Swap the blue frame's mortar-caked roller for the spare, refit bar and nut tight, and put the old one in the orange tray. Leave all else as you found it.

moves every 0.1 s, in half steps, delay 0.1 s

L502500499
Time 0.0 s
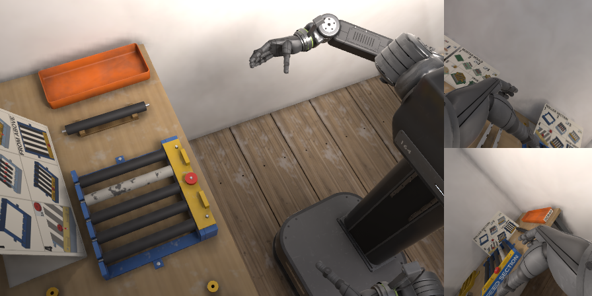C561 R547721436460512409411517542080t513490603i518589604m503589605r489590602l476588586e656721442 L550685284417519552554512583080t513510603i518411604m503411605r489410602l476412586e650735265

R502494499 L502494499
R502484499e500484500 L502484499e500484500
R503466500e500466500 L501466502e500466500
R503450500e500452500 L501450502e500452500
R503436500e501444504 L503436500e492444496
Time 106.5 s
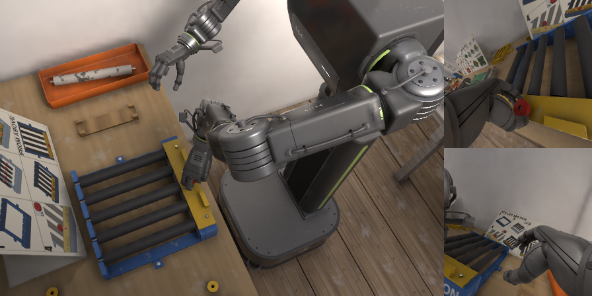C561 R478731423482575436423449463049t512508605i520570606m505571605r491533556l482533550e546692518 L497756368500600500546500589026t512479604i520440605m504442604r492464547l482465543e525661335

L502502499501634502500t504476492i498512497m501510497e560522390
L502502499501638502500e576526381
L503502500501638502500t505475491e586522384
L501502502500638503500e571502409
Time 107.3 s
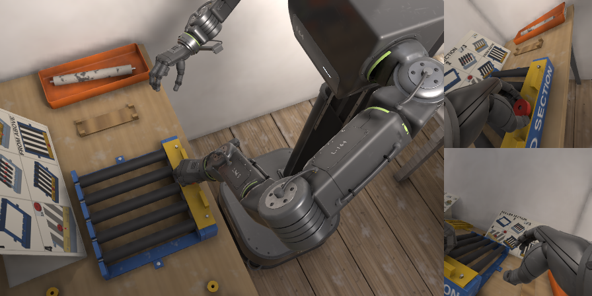C561 R478731422481575436423449463049t512508605i520570606m505571605r491533556l482533550e546692518 L497756367499600500589500455026t513480604i519441605m505442604r492464547l482465543e540658310

L504502502500640500500
L505500503500638497500e459488548
L505500503500638497500e468518546
L507500502499640498500t503475492i499511497m500508497e477546545
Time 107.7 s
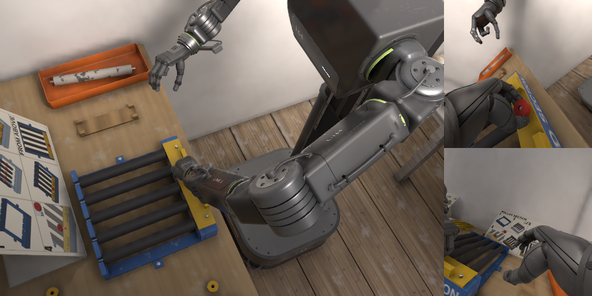C561 R478731422482575436422449463049t512508605i520570606m505571605r491533556l482533550e546692518 L496756368499600501529501404026t513480604i519441605m506443604r492464547l482465543e534654316

L508502501497640500500e484572544
L507502499497638500500t503477493i499509498e487580554
L507502497497636500500m499507498e480576570
L507502497497636500500e469554589
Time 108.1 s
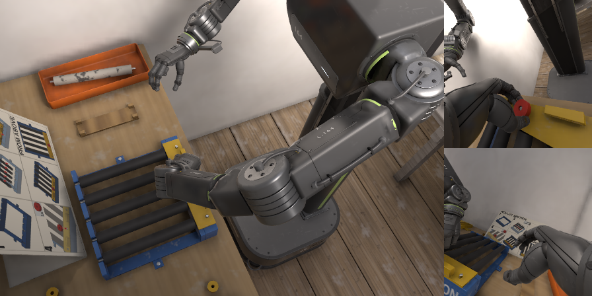C561 R478731422482575436422449463049t512508605i520570606m505571605r491533556l482533550e546692518 L496756368499600501450500413026t513481604i519441605m506443604r492464547l482465543e531665324

L506502498497638500500e463530600
L506502498497638500500e456502608
L506502498497638500500e454476612
L505502496497638500500
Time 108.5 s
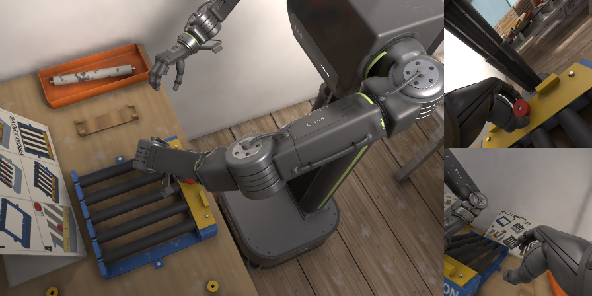C561 R478731423482575436422449463049t512508605i520570606m505571605r491533556l482533550e546692518 L497756368499600501403499475026t513480604i519441605m505443605r492464547l482465543e525667340

L503500495497638500500
L503502495497638500500
L503502495497640500500t502476492e491478528
L503502495497640500500e495488507
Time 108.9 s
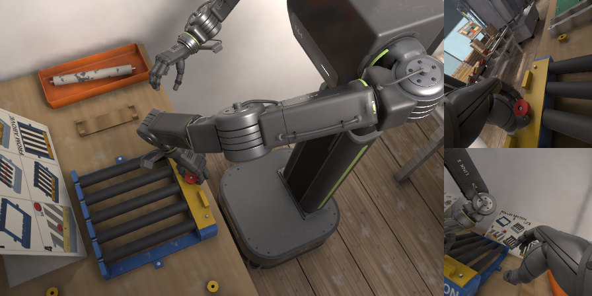C561 R478731423482575436422449463049t512508605i520570606m505571605r491533556l482533550e546693518 L497756368499600501415499552026t513480604i519441605m505443605r492464547l482465543e521661350

L502502496497640500500e502494483
L502502496498638501500e505498468
L502502496500638500500e511502450
L502502496500638500500e516508438
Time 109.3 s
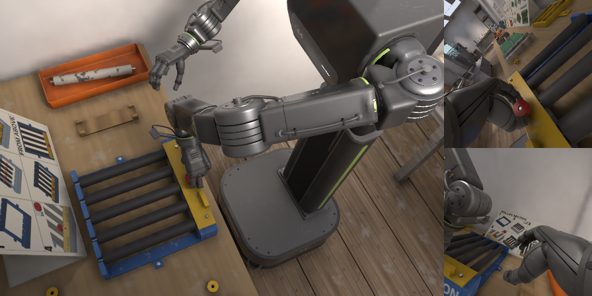C561 R478731423482575436423449463049t512508605i520570606m505571605r491533556l482533550e546693518 L497756368500600500479500598026t513480604i519441605m505443605r492464547l482465543e522660346

L500502497498638501500e518500434
L499502498500638503500
L502502499501630502500e518482439
L503500500500594500500
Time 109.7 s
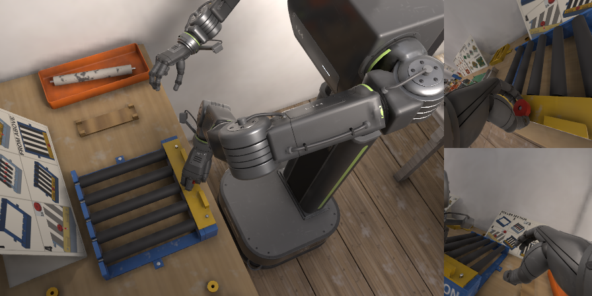C561 R478731422482575436423449463049t512508605i520570606m505571605r491533556l482533550e546693518 L497756367500600500556500583026t512480604i519441605m505443605r492464547l482465543e524658336

L503500500500552500500e513500466
hold
hold
hold
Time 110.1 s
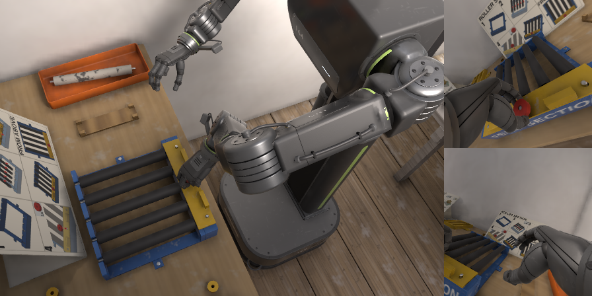C561 R478731422482575436423449463049t512508605i520570606m505571605r491533556l482533550e546692518 L497756367500600500579500562026t513480604i519440605m505442605r492464547l482465543e526658331

hold
Lt501488497i499506499m500505498
L500498500t500501500i500501500m500501500e505506491
L500496500i500499500m500499500e505506491
L500498500500492500500t500501500i500498500m500498500
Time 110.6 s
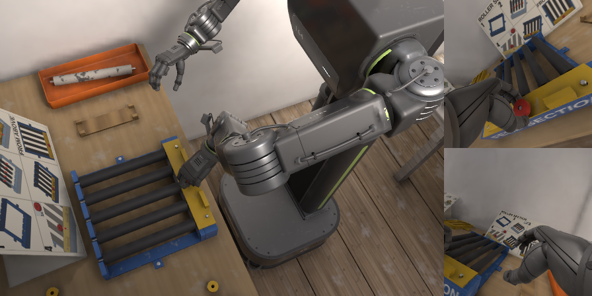C561 R478731422482575436422449463049t512508605i520570606m505571605r491533556l482533550e546692518 L497756367500600500579500561028t512482604i519440606m504441605r492464547l482465543e526659330

L503498500500456500500t500501500i500498500m500498500
L502498499500412500500t501502500i500497500m500497500e491524536
L503498500500380500500t501508500i500493500m500492500r500500502l500502502e477510567
L503500500500368500500t501508500i500495500m501494500r500501503l500501502e470492586
